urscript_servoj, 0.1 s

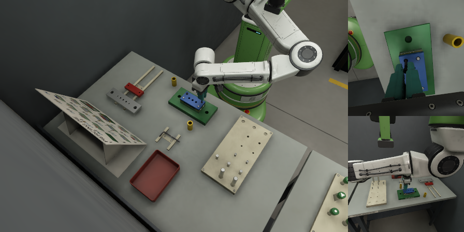R joints -76 77 112 131 -65 -83 31, 587 44 110, 0 0 -100, 100 0 0, 9. Torso joints 530. Base. Camera 1148 389 993, -39 -37 -85, -61 79 -6
servoj([-1.3325, 1.3371, 1.9625, 2.2927, -1.1378, -1.4430, 0.5361])
rq_move(231)
set_torso([0.530])
set_base([0.000, 0.000, 0.0000])

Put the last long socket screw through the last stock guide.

servoj([-1.3325, 1.3328, 1.9697, 2.2877, -1.1298, -1.4392, 0.5375])
rq_move(254)
